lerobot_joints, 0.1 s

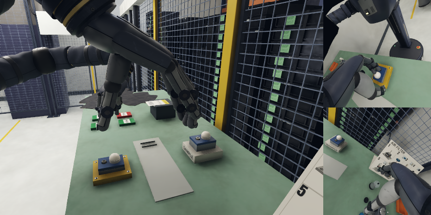R joints 103 24 -67 91 -112 102 -119, 571 -67 285, 0 0 -100, 100 0 0, 96, tips 15 -12 123, 21 106 124, 4 106 125, -13 107 122, -28 104 102. L joints 107 49 -102 71 137 -104 -101, 512 291 158, 1 0 -100, 62 78 0, 42, tips 15 -18 124, 24 -76 125, 6 -75 125, -10 -41 64, -21 -40 58. Torso joints 638. Camera 532 -312 390, 23 91 -34, 97 -25 0
{"right_j1.pos": 102.8, "right_j2.pos": 23.7, "right_j3.pos": -67.1, "right_j4.pos": 91.4, "right_j5.pos": -112.2, "right_j6.pos": 102.2, "right_j7.pos": -119.2, "right_grip.pos": 100, "right_thumb_x.pos": 14.9, "right_thumb_y.pos": -12.0, "right_thumb_z.pos": 123.1, "right_index_x.pos": 21.1, "right_index_y.pos": 105.6, "right_index_z.pos": 124.2, "right_middle_x.pos": 3.9, "right_middle_y.pos": 106.3, "right_middle_z.pos": 125.3, "right_ring_x.pos": -12.6, "right_ring_y.pos": 106.7, "right_ring_z.pos": 121.6, "right_little_x.pos": -28.2, "right_little_y.pos": 104.3, "right_little_z.pos": 102.2, "left_j1.pos": 107.2, "left_j2.pos": 48.6, "left_j3.pos": -101.6, "left_j4.pos": 71.1, "left_j5.pos": 136.5, "left_j6.pos": -103.5, "left_j7.pos": -100.6, "left_grip.pos": 44, "left_thumb_x.pos": 15.3, "left_thumb_y.pos": -18.2, "left_thumb_z.pos": 124.2, "left_index_x.pos": 23.7, "left_index_y.pos": -75.6, "left_index_z.pos": 124.8, "left_middle_x.pos": 6.0, "left_middle_y.pos": -75.2, "left_middle_z.pos": 124.8, "left_ring_x.pos": -9.8, "left_ring_y.pos": -41.1, "left_ring_z.pos": 64.3, "left_little_x.pos": -21.4, "left_little_y.pos": -39.7, "left_little_z.pos": 58.2, "t1.pos": 637.6}

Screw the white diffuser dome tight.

{"right_j1.pos": 102.8, "right_j2.pos": 23.6, "right_j3.pos": -67.1, "right_j4.pos": 91.2, "right_j5.pos": -112.3, "right_j6.pos": 102.2, "right_j7.pos": -119.3, "right_grip.pos": 100, "right_thumb_x.pos": 14.9, "right_thumb_y.pos": -12.0, "right_thumb_z.pos": 123.1, "right_index_x.pos": 21.1, "right_index_y.pos": 105.6, "right_index_z.pos": 124.3, "right_middle_x.pos": 3.9, "right_middle_y.pos": 106.3, "right_middle_z.pos": 125.3, "right_ring_x.pos": -12.6, "right_ring_y.pos": 106.7, "right_ring_z.pos": 121.6, "right_little_x.pos": -28.2, "right_little_y.pos": 104.3, "right_little_z.pos": 102.2, "left_j1.pos": 108.6, "left_j2.pos": 51.2, "left_j3.pos": -102.1, "left_j4.pos": 70.4, "left_j5.pos": 137.0, "left_j6.pos": -102.7, "left_j7.pos": -96.3, "left_grip.pos": 44, "left_thumb_x.pos": 14.9, "left_thumb_y.pos": -18.2, "left_thumb_z.pos": 124.2, "left_index_x.pos": 23.6, "left_index_y.pos": -75.1, "left_index_z.pos": 124.8, "left_middle_x.pos": 5.9, "left_middle_y.pos": -74.9, "left_middle_z.pos": 124.9, "left_ring_x.pos": -9.8, "left_ring_y.pos": -41.1, "left_ring_z.pos": 65.0, "left_little_x.pos": -21.1, "left_little_y.pos": -39.8, "left_little_z.pos": 58.4, "t1.pos": 637.5}
